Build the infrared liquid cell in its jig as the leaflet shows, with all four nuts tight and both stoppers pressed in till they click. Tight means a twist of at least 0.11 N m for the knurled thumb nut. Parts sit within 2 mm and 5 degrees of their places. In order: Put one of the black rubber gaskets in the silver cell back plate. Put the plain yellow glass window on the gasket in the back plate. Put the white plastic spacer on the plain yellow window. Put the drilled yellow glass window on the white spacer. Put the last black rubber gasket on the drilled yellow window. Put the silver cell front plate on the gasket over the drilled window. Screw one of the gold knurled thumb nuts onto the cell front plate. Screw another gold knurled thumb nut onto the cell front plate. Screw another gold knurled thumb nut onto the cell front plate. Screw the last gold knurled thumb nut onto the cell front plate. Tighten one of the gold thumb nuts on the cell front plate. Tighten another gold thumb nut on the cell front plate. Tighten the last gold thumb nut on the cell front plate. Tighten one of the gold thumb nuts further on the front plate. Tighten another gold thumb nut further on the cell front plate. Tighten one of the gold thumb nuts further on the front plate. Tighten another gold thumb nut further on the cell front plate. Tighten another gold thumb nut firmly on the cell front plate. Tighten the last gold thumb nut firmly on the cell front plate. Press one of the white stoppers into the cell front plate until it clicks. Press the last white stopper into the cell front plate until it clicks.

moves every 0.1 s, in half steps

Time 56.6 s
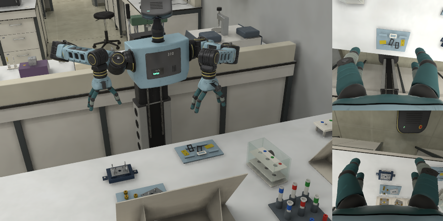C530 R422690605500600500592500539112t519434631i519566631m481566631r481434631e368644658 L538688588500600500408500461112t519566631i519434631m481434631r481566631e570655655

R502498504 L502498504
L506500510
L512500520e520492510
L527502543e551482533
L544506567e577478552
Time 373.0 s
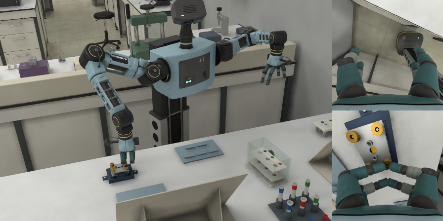C530 R450740560503600500497500600005t519489608i519510609m481505608r481496608e415636608 L634700678500600500419500442112t519566631i519434631m481434631r481566631e614666748

hold
hold
hold
R498500500500510500500
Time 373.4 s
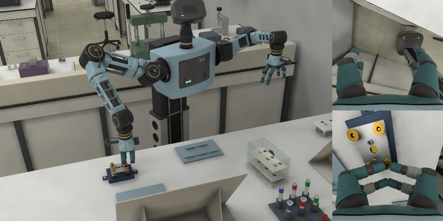C530 R450741561503600500493500600005t519489608i519510609m481505608r481496608e415636608 L634700678500600500419500442112t519566631i519434631m481434631r481566631e614666748

R499500498500520498500
R497500497500530498500
R497500495500534500500
R497502495500536500500
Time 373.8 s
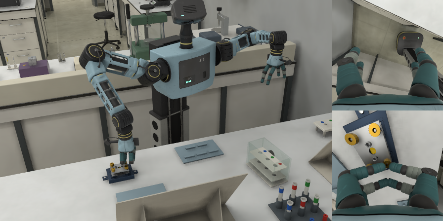C530 R450740560504600500506500600005t519489608i519510609m481505608r481496608e415636608 L634700678500600500419500442112t519566631i519434631m481434631r481566631e614666748

R497502495500536500500
R497502495500536500500
R497502495500536500500
R497500495500538500500
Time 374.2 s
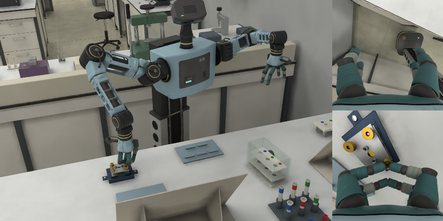C530 R450741559503600500525500597005t519489608i519510609m481505608r481496608e416635607 L634700678500600500419500442112t519566631i519434631m481434631r481566631e614666748

R497500497498536500500
R497500497498530500500
R496500499498522500500
R496500499500516500500
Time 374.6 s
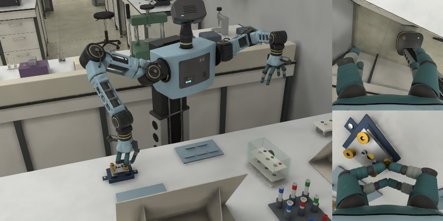C530 R449740558503600498541500591005t519489608i519510609m481505608r481496608e416635607 L634700678500600500419500442112t519566631i519434631m481434631r481566631e614666748

R496502499500514500500
R496502499500514500500
R496500499500512500500
hold
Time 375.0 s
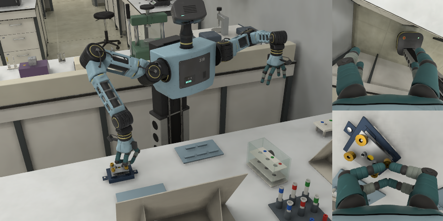C530 R449741558503600498548500588005t519489608i519510609m481505608r481496608e416635606 L634700678500600500419500442112t519566631i519434631m481434631r481566631e614666748

R498500501500506500500
hold
hold
hold
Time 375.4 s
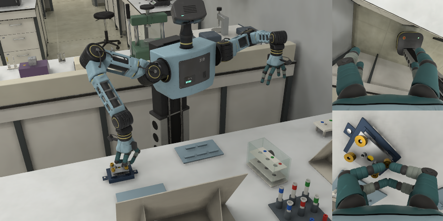C530 R449741558503600499549500587005t519489608i519510609m481505608r481496608e416635606 L634700678500600500419500442112t519566631i519434631m481434631r481566631e614666748

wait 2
Rt500506496i500491494m500492494r500508494
Rt500501500i500501500m500500499r500500501
Rt500498500i500502500m500502500r500498500
R498500501500498498500t500495500i500505500m500504500r500496500
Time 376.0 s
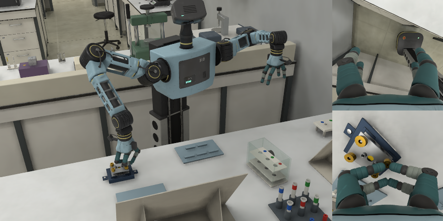C530 R449741558503600499550500587006t519489609i519511609m481507608r481494609e416635606 L634700678500600500419500442112t519566631i519434631m481434631r481566631e614666748

R498494501499494498500r500496499
R494486500498484500500t500498500i500503500m500506500r500493499
R483486502498458500500r500493500e493500521
R470490505500428500500m500505500e490504524
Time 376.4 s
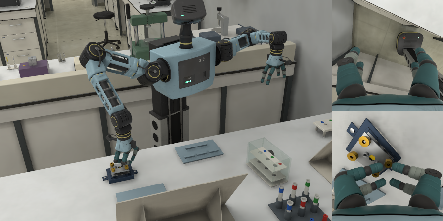C530 R448739558503600498542500591014t519485609i519515609m481512608r481488608e416634608 L634700678500600500419500442112t519566631i519434631m481434631r481566631e614666748

R455496505500398500500m500503500e487510528
R447498507500380500500m500502500
R443500506500378500500t500500501m500501501
R447500505500390500500
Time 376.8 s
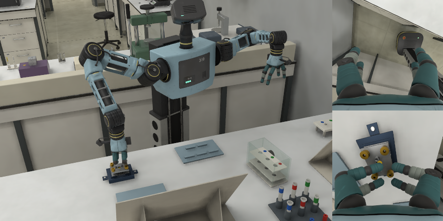C530 R441739559504600500485500599014t519485609i519515609m481515608r481485609e414635612 L634700678500600500419500442112t519566631i519434631m481434631r481566631e614666748

R460508504500420500500
R476514504500450500500
R487514503
R496508501
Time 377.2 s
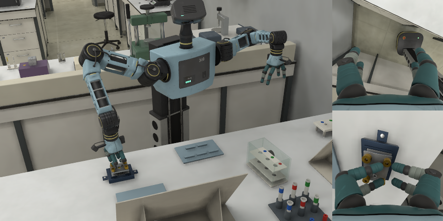C530 R435740559504600502451500587014t519485609i519515609m481515609r481485609e413637613 L634700678500600500419500442112t519566631i519434631m481434631r481566631e614666748

hold
hold
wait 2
Rt500505500i500495500m500495500r500505500
R500500500500502502500
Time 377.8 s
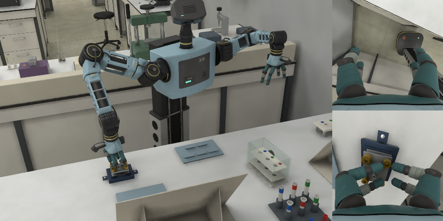C530 R435741559503600502450500587012t519486609i519514609m481515609r481486609e413637613 L634700678500600500419500442112t519566631i519434631m481434631r481566631e614666748

Rt500505500m500495500r500505500
Rt500499499m500495500r500505500
R500500502498502500500i500501500m500495500r500505500
Rm500495500r500505500
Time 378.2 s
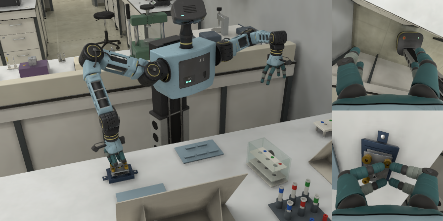C530 R435741559503600502451500587008t519487609i519511609m481508609r481492609e413637613 L634700678500600500419500442112t519566631i519434631m481434631r481566631e614666748

R500500500500504500500t500502498i500497498m500498498r500502498
Rt500504498i500495497m500497497r500502497
R500500500500504500500t500504498i500494497m500497496r500503496
Rt500504499m500496497
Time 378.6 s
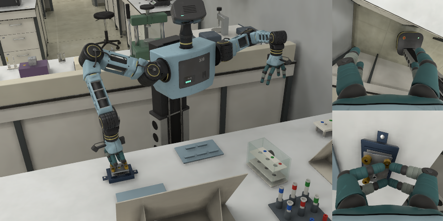C530 R435741559503600501453500588006t519488608i519510608m481506608r481494608e413637613 L634700678500600500419500442112t519566631i519434631m481434631r481566631e614666748

R500500500t500504498i500494496m500496497r500504497
R500500500500502500500
Rt500505497i500492495m500495497r500505497
R500500500500502500500m500495496
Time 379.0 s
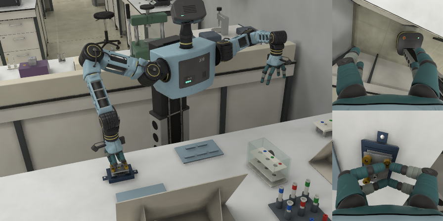C530 R435741559503600501454500589006t519489608i519510609m481506607r481494607e413636613 L634700678500600500419500442112t519566631i519434631m481434631r481566631e614666748

R500500500500502500500i500491494m500494495r500506496
R500500500500504500500t500506496
Ri500490493m500493495r500507495
hold
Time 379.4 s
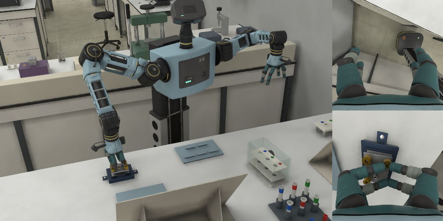C530 R435741559503600501455500589006t519489608i519510609m481506607r481494607e413636613 L634700678500600500419500442112t519566631i519434631m481434631r481566631e614666748

R500500500500506500500t500507495i500489492m500492494r500508494
R500500498500518500500
R501500496500534500500t500508494i500488491m500491493r500509493
R501500494500544500500
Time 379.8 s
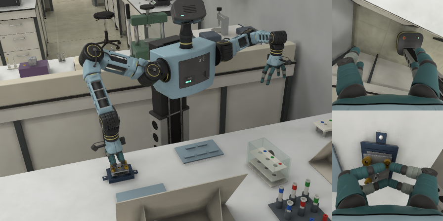C530 R436741558503600501462500593005t519489608i519510609m481505607r481495607e413636612 L634700678500600500419500442112t519566631i519434631m481434631r481566631e614666748

R502500492500550500500t500509494i500487490m500490492r500510492
R502500492500552498500
R502500492500552498500t500509493i500486489m500489491r500511491e499502496
R500500492500552500500e499502498
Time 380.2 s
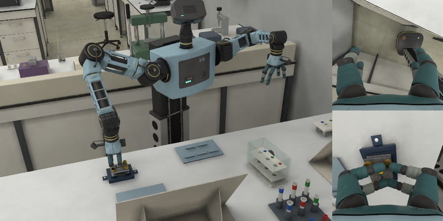C530 R436741557503600500489500599005t519489608i519510609m481505607r481495607e414636611 L634700678500600500419500442112t519566631i519434631m481434631r481566631e614666748

R500500492500552500500t500510493i500485488m500488490
R500500492500554500500t500510492i500484487r500512490
R498500491498554500500t500511492m500487489
R498500493498552500500
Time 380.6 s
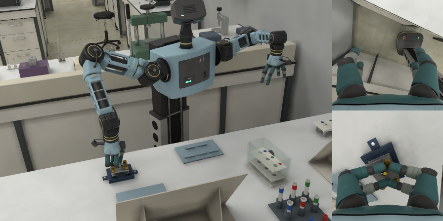C530 R436741556503600499518500598005t519489608i519510609m481505607r481495607e414636610 L634700678500600500419500442112t519566631i519434631m481434631r481566631e614666748

R496500493500552500500
R496500493500552500500
R496500493500550500500
R497500495500536500500
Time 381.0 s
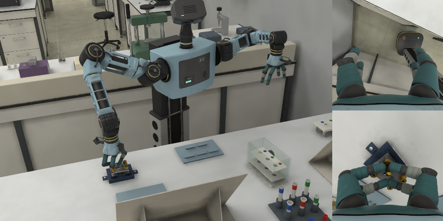C530 R435741554503600498545500589005t519489608i519510609m481505607r481495607e415635609 L634700678500600500419500442112t519566631i519434631m481434631r481566631e614666748

R497500497500522500500
R498500500
hold
hold
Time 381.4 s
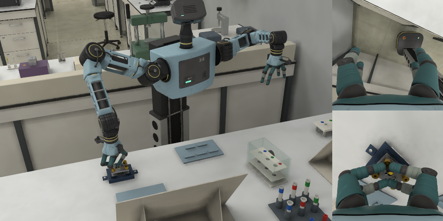C530 R435741554503600498553500585005t519489609i519510609m481505607r481495607e415635609 L634700678500600500419500442112t519566631i519434631m481434631r481566631e614666748

hold
Rt500508494i500487490m500490492r500510492
Rt500503498i500495497m500497498r500503498
R500500500500498500500t500499500i500501500m500501500r500499500
Rt500497500i500504500m500503500r500497500
R502492500500494500500t500495500i500505500m500504499r500496499
R508486500500486500500t500497500i500504500m500506499r500494499
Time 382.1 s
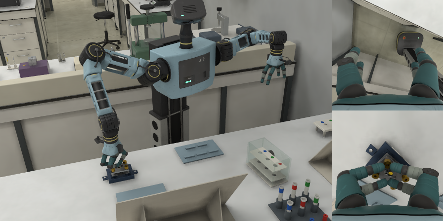C530 R435740554503600498552500585010t519487609i519513609m481508608r481492607e415635609 L634700678500600500419500442112t519566631i519434631m481434631r481566631e614666748

R525486500498460500500m500506501r500494501
R544490499500432500500
R560496499500402500500m500503502r500497502e493522488
R569498497500384500500r500498501
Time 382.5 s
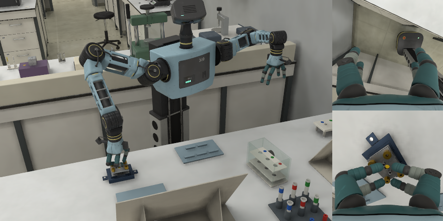C530 R441739554503600499524500597013t519485609i519515609m481514608r481487608e415635608 L634700678500600500419500442112t519566631i519434631m481434631r481566631e614666748

R567500496500382500500t500500501r500498501
R556500498500394500500
R539506500500424500500m500501500
R523514500500454498500
